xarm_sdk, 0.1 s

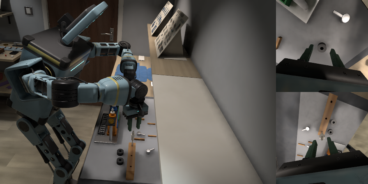R 548 -226 189, 0 0 -100, -76 -65 0, 34. L 409 214 55, 0 -1 -100, -57 82 -1, 57. Base. Camera 692 -1065 831, -15 87 -47, 97 21 8
right.set_servo_cartesian([548.3, -226.3, 188.7, -179.9, 0.0, -49.2])
right.set_gripper_position(266)
left.set_servo_cartesian([408.8, 214.2, 54.8, -179.6, -0.2, -145.0])
left.set_gripper_position(439)
base.move(0.0, 0.0, 0.0)

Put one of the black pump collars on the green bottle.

right.set_servo_cartesian([548.1, -224.0, 171.7, -180.0, 0.0, -49.2])
left.set_servo_cartesian([408.7, 214.5, 54.8, -179.6, -0.3, -145.0])
base.move(-0.2, -0.1, 0.0)
